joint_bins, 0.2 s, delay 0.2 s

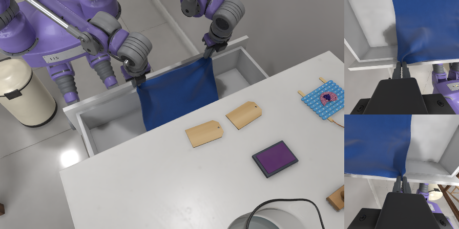R joints -36 32 112 4 97 36, 339 157 722, -33 0 -94, 0 -100 0, 4. L joints 29 26 115 -4 97 -29, 339 439 722, -33 0 -94, 0 -100 0, 3. Torso joints 155. Camera 908 40 1435, -48 20 -85, 44 90 -4

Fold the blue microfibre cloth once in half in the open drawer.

125 116 107 126 124 131 17 131 114 107 130 123 125 0 128
